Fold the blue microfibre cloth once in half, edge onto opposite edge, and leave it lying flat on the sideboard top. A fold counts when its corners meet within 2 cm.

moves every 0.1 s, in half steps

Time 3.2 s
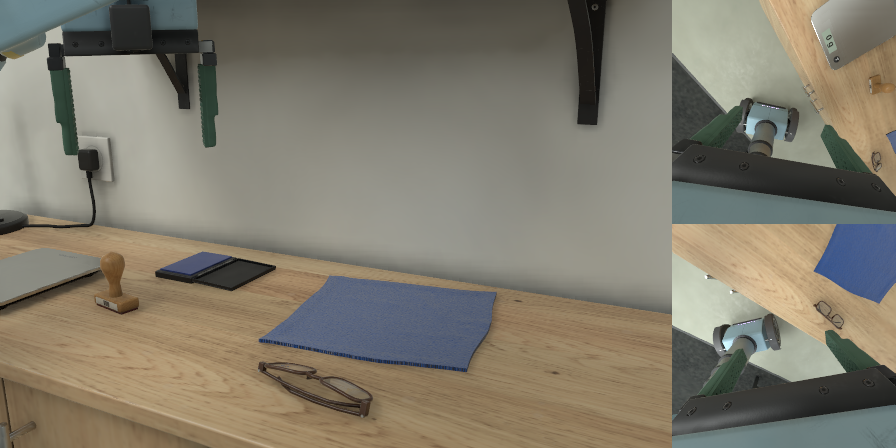C515 R456522409501600500596499527110e507469355 L359519433500600500596499527110e308476378

R500500500500500500492
R517506504502504500500
R539516509504508499483
R564528512508512501500
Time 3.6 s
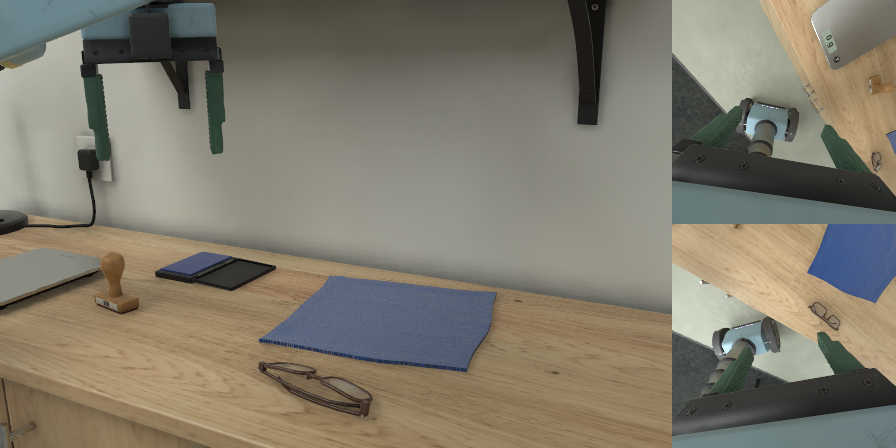C515 R462524411500600503597499523089e509472353 L359519433500600500596499527110e308476378

R581536516510516499500
R589540517510518499486
R595542518512520498500
R599546518512520498487
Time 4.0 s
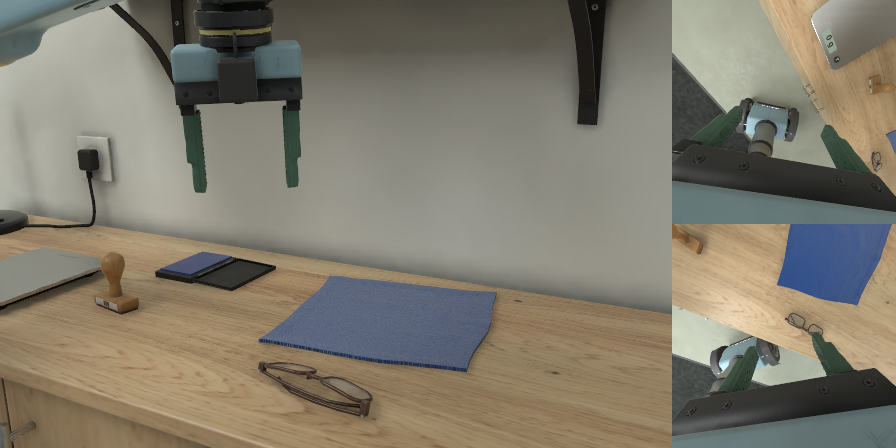C515 R481533415501599511600498509069e511472342 L359519433501600500596499527110e308476378

R599548518512520498500
R597550518512520498486
R595550518512520498500
R593554519512520498487
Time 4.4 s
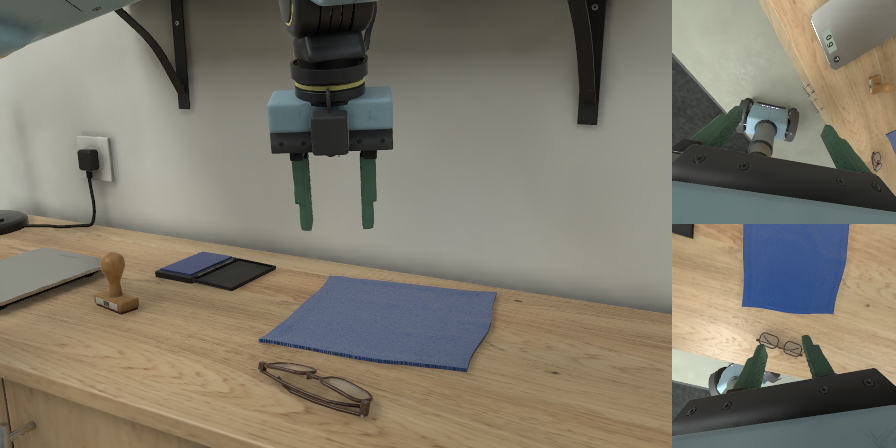C515 R503544419504598519600498494042e511472337 L359519433500600500596499527110e308476378

R593558519512520498500
R589562517512520498494
R583566516512520498500
R574570513512520498500
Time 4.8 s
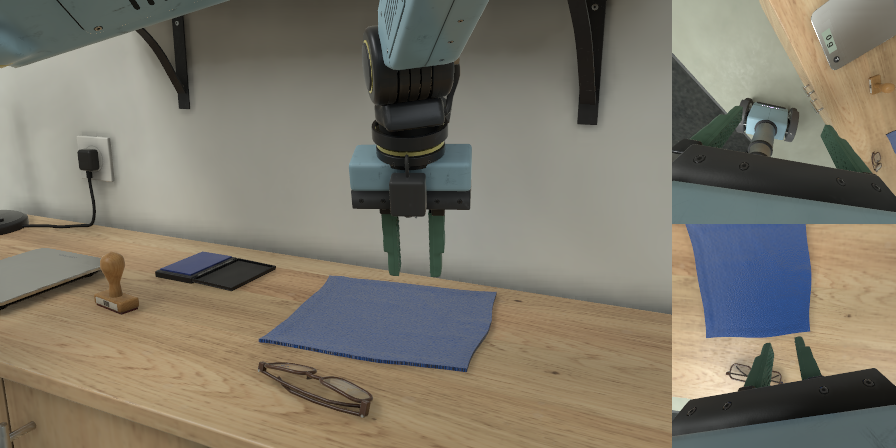C515 R522558422508596527598498478031e513476339 L359519433500600500596499527110e308476378

R562572512510518499500
R543566509510514499500
R525558505508512499500
R510540501504508499500
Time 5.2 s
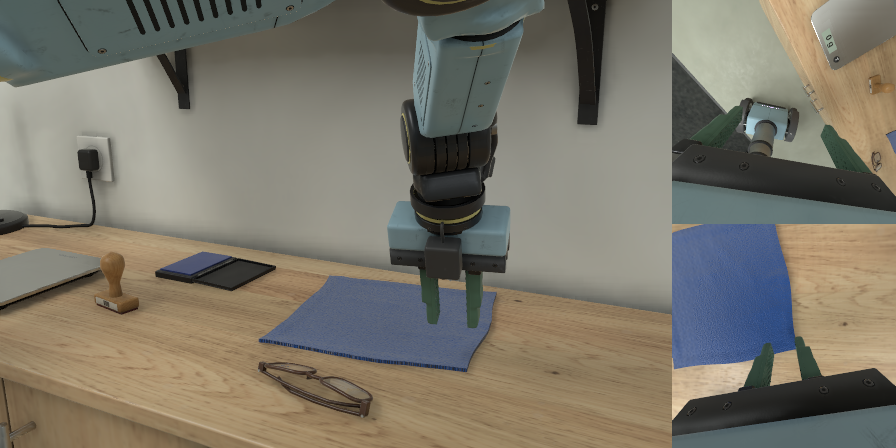C515 R531572424511594532595500468031e514482343 L359519433500600500596499527110e308476378

R502518500502504500500
R500504500
R500500500
hold
R496510501
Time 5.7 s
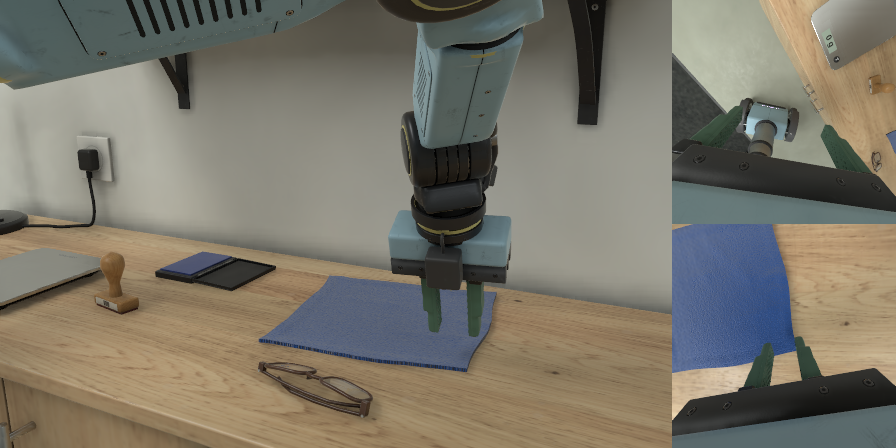C515 R531573424511594532594500467031e514482344 L359519433500600500596499527110e308476378

R490530499
R490542499
R494536499
R498522500
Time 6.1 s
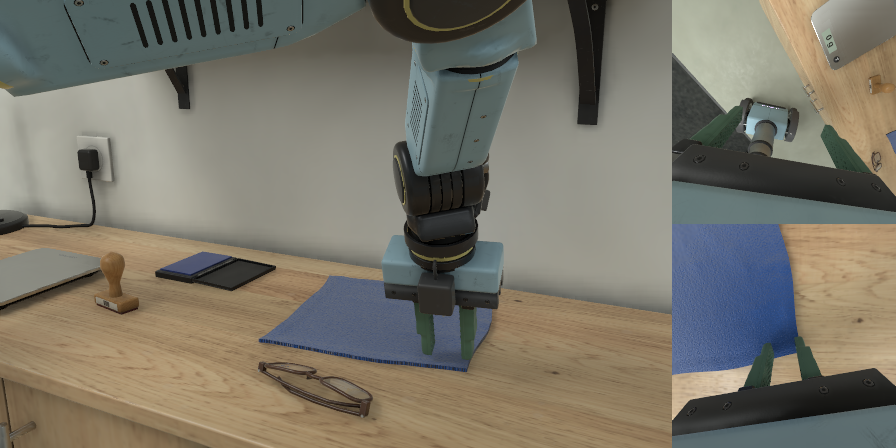C515 R529580424511594532594500467031e514485346 L359519433500600500596499527110e308476378

hold
R500502500
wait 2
R500504500
R500510500
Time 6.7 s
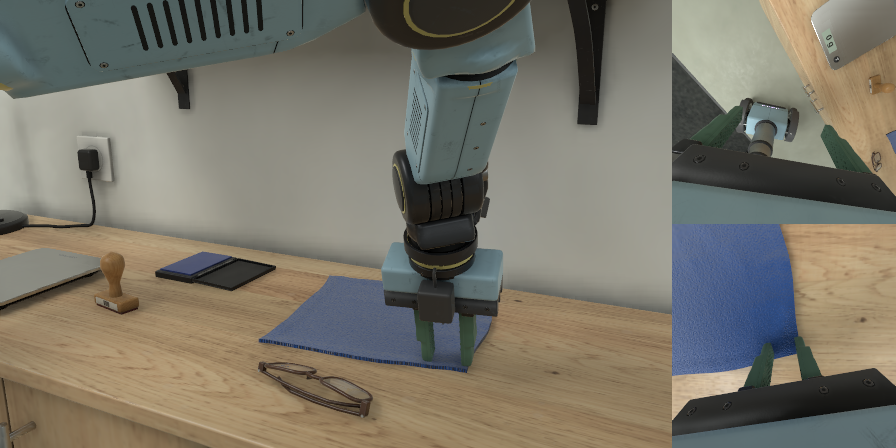C515 R529582424511594532594500467031e514486347 L359519433500600500596499527110e308476378

hold
hold
hold
R496506501498500500490
R494506503498500500490
